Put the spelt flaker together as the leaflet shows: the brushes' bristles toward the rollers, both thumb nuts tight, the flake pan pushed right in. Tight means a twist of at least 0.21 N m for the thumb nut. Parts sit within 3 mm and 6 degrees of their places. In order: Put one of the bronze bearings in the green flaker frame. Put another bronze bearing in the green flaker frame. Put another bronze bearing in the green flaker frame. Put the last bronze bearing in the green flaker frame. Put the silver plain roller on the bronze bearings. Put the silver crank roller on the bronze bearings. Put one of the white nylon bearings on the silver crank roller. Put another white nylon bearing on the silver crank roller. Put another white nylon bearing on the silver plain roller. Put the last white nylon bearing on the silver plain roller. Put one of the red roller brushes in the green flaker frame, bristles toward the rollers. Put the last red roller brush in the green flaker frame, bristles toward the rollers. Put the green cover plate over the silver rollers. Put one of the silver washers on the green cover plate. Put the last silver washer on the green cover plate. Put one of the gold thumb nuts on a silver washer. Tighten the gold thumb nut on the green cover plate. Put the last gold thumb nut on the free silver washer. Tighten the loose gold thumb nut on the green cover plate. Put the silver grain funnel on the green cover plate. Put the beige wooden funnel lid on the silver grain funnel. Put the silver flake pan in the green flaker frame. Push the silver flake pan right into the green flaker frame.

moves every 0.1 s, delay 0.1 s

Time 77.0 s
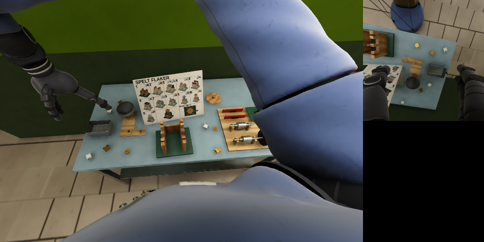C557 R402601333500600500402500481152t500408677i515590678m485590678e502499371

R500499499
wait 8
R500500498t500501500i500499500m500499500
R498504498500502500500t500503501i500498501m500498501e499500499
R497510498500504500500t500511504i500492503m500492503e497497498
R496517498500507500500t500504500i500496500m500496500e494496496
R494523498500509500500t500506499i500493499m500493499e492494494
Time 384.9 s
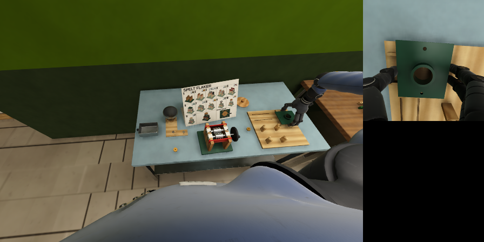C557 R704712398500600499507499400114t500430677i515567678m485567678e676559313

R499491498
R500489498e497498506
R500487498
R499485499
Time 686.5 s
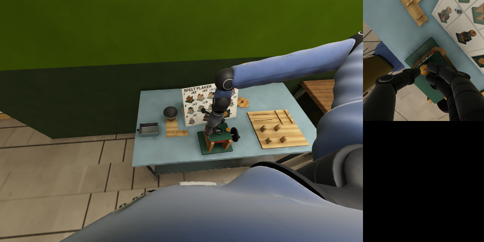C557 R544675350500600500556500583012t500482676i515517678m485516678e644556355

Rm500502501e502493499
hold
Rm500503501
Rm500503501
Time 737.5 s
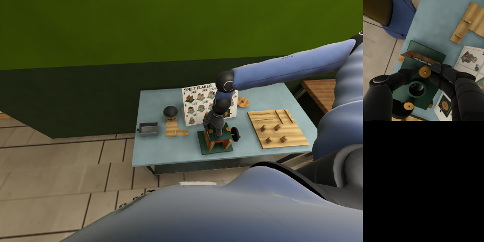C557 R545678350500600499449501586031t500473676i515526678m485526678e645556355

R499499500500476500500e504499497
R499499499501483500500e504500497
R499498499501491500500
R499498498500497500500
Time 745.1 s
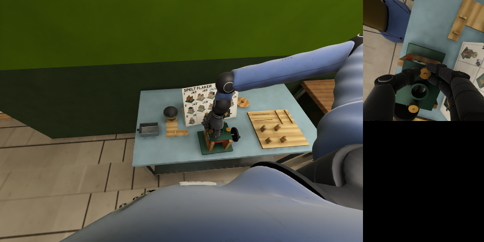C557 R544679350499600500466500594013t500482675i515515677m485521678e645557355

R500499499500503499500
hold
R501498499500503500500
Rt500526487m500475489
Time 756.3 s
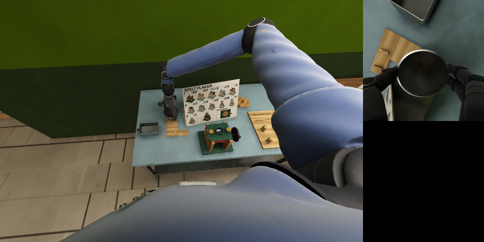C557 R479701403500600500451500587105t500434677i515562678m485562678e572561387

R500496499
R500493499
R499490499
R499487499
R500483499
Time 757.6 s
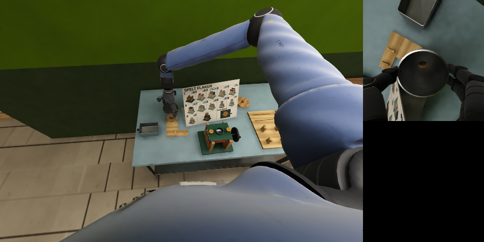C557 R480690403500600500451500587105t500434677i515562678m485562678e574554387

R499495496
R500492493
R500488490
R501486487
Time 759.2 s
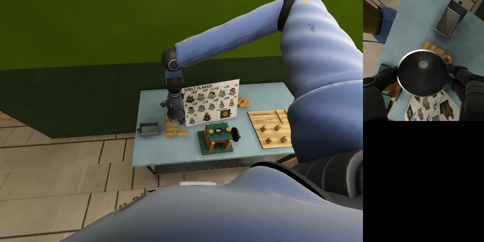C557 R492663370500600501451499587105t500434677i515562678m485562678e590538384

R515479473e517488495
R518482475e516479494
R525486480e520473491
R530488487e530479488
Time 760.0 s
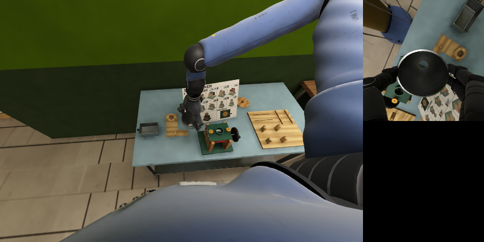C557 R515653355500600501451499587105t500434677i515562678m485562678e609527376

R535493491e542500478
R534492492e543499476
R535494491e543501474
R535494492e544502471
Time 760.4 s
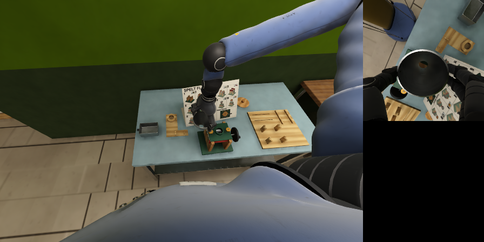C557 R530650352500600500451499587105t500434677i515562678m485562678e626526367

R534496495e542504470
R531498498e539506471
R528499501e534505473
R526502503e531506474
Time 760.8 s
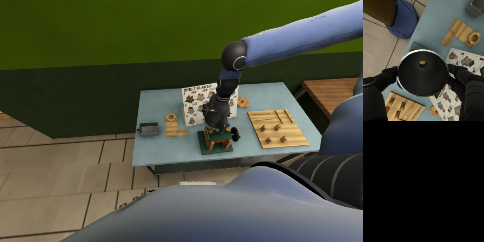C557 R544649351500600500450500587105t500434677i515562678m485562678e643527355

R523502503
R520501502
R516501501
R512502500
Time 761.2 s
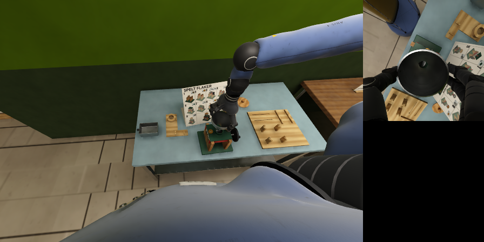C557 R554651353500600500450500587105t500434677i515562678m485562678e653529346

R508504500
R504505500
R501505500
R500504499
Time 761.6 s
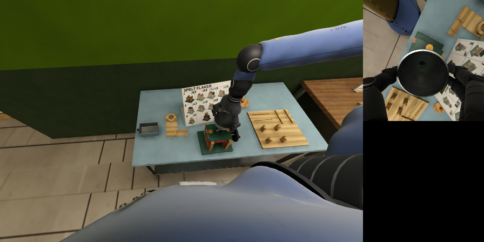C557 R558653353500600500450500587105t500434677i515562678m485562678e657531342

hold
hold
hold
R499499498
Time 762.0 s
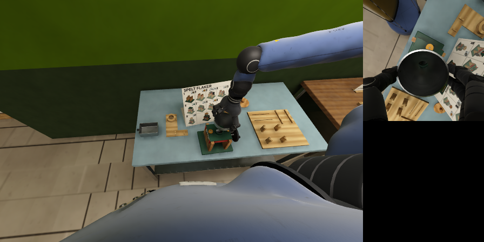C557 R558655353500600500451500587105t500434677i515562678m485562678e657532342

R498501498
R498503498
R499503498
R499503498
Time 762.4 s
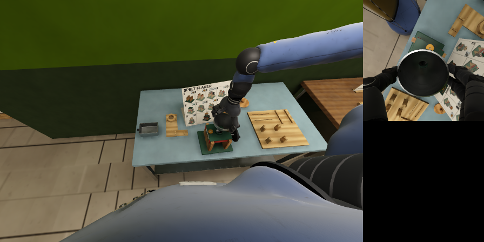C557 R558656353500600500451500587105t500434677i515562678m485562678e657533343

R499504498
R499504498e503502497
R499503498e503501497
R498503498e504503497
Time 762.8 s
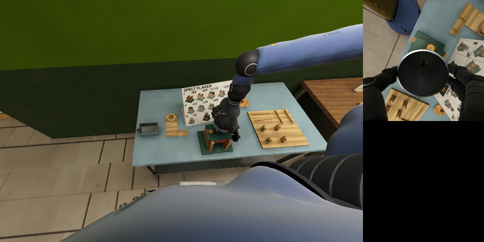C557 R558658353500600500451500587105t500434677i515562678m485562678e656533343

R498503498e504504497
R499502499e505503496
hold
hold
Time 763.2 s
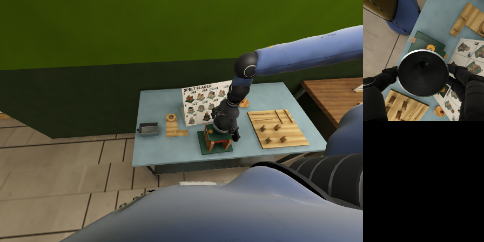C557 R558660353500600500451500587105t500434677i515562678m485562678e656534344

hold
R499499498
R499501499
R499502499
R499502499
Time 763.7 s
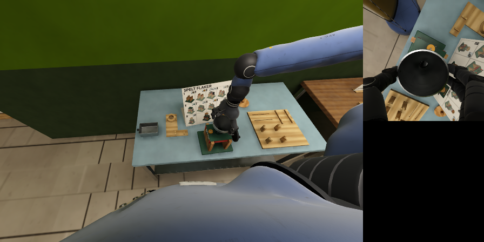C557 R558661353500600500451500587105t500434677i515562678m485562678e656535344

R499501499
R499501498
R499501498
R499501498
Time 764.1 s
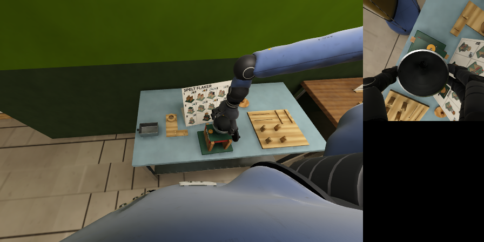C557 R558662353500600500451500587105t500434677i515562678m485562678e656535344

R499501499
R499502499
R499502499
R499502498
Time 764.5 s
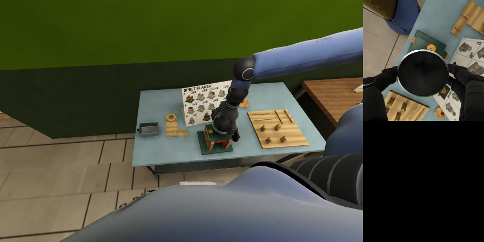C557 R558664353500600500451500587105t500434677i515562678m485562678e656536344

R499501498
R499501499
R499502499
R499502498
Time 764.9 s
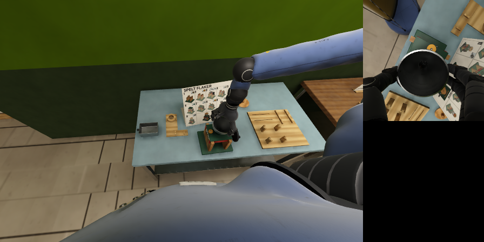C557 R558665353500600500451500587105t500434677i515562678m485562678e656537344

R499498499
hold
hold
R499498498
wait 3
R499499498
R499500498
R499501499
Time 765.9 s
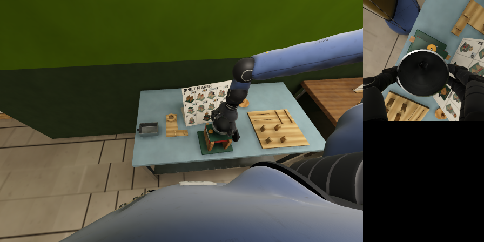C557 R558665353500600500451500587105t500434677i515562678m485562678e656537344

hold
hold
hold
hold
R499501498
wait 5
R499500498t500511500i500491500m500491500
R499499498t500502500i500498500m500498500
Rt500499500i500501500m500501500
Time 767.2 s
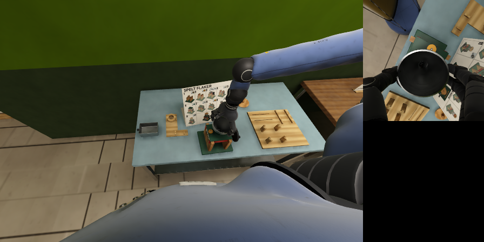C557 R558665353500600500451500587106t500434677i515562678m485562678e655538345

Rt500498500i500502500m500502500
Rt500497500i500503500m500503500
Rt500494500i500506500m500506500
Rt500492500i500510500m500510500
Rt500494500i500508500m500508500
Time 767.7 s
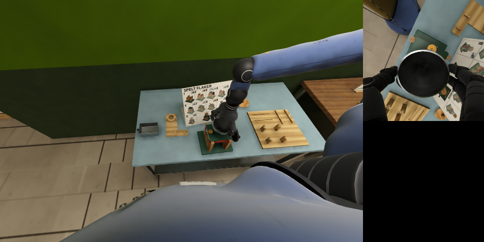C557 R558665353500600500451500587116t500429677i515567678m485567678e656538345

Rt500497500
Ri500501500m500501500
Rt500501500
Rt500499500i500501500m500501500
hold
Rt500499500
hold
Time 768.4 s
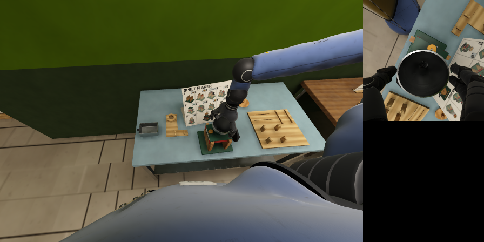C557 R558665353500600500451500587128t500424677i515574678m485574678e656538345

hold
R499495499
R499490499
R499486499
R499483498
R499478498
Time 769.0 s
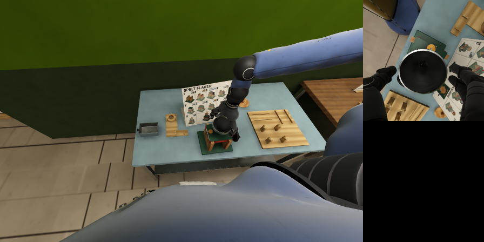C557 R558662353500600500451500587128t500424677i515574678m485574678e656536344

R500474500t500502500i500499500m500499500
R504476502500498500500e511489486
R510481505500495500500t500504500i500496500m500496500
R520488510499491500500t500504501i500497501m500497501
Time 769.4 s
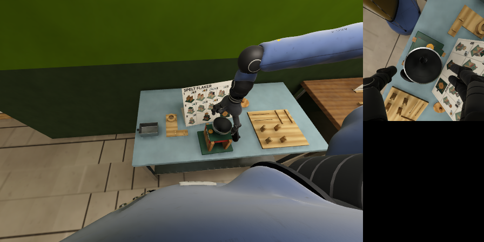C557 R559653353500600501450499586126t500425677i515574678m485574678e659532340

R529495515499488500500t500502500i500497500m500497500
R534499518500485499500t500503500i500495500m500495500
R535500519501484499500t500506500i500496500m500496500e523507469
R536499519501484500500t500503500i500496500m500496500e520506468
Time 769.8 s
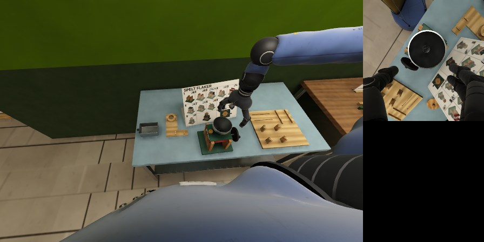C557 R571650360500600500435500576119t500428677i515569678m485570678e668533329

R536499519500484500500t500506500i500495500m500495500
R535498519500483499500t500508500
R536498519501483499500t500509500i500492500m500492500
R536500521501484499500t500508500i500495500m500495500
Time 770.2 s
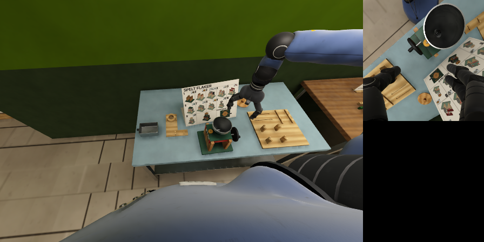C557 R586650368499600499418500558106t500435677i515564678m485564678e675536317

R535502522501484499500t500506500i500492500m500492500
R532507525501484499500t500505500i500495500m500495500e504501492
R530512529500484499500t500505500i500492500m500492500e501502499
R527514532501484499500t500506500i500495500m500495500e498502504
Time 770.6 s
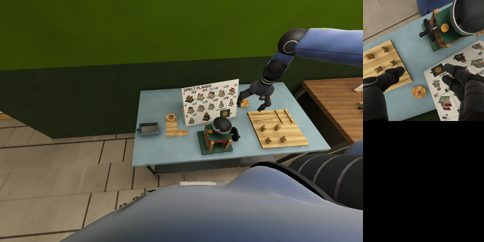C557 R602652379499600499407499536090t500444677i515556678m485557678e679538310

R527515531501484499500t500506500i500492500m500492500e498503505
R527513531501484500500t500504500i500495500m500495500e497499507
R527515530501484500500t500504500i500492500m500492500
R527514532502484499500t500505500i500495500m500495500
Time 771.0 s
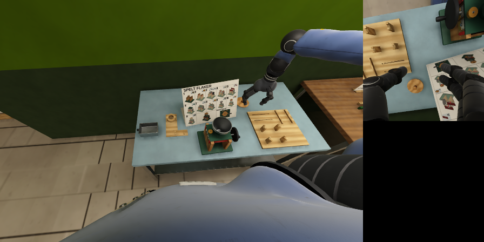C557 R615659392499600498401499512076t500450677i515549678m485549678e678539313

R527515532502484499500t500509500i500495500m500492500
R526514532501483500500t500505500i500495500m500495500
R525514532501484500500t500505500i500495500m500495500
R521516533502486499500t500505500i500495500m500495500e485499524
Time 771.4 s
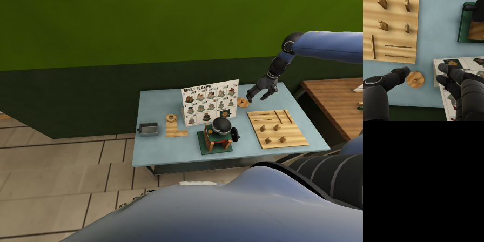C557 R627667407499600499401499487063t500457677i515543678m485542678e674539319

R515519534502489499500t500505500i500495500m500495500
R505522537501492499500t500505500i500495500m500495500
R499527537501495499500t500503499i500497499m500497499
R495526537501496499500t500509498i500493499m500494499
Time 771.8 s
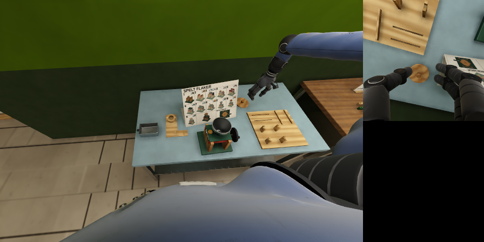C557 R634676422499600499405499470052t500462677i515537678m485537678e666540331

R495524534501497500500t500502500i500498500m500498500
R495522529502497500500t500506499i500495499m500495499
R496521523502498499500t500497501i500501501m500501501e478522522
R496520516
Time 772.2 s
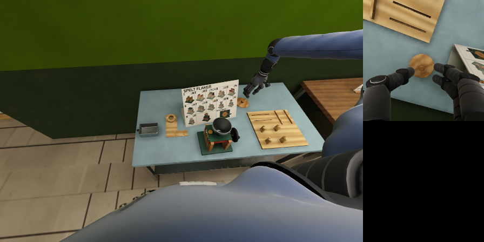C557 R634688437499600498406498465043t500468676i515533678m485533678e655546345

R497521509m500502501
R497519505
R497516503501500500500
R497512502
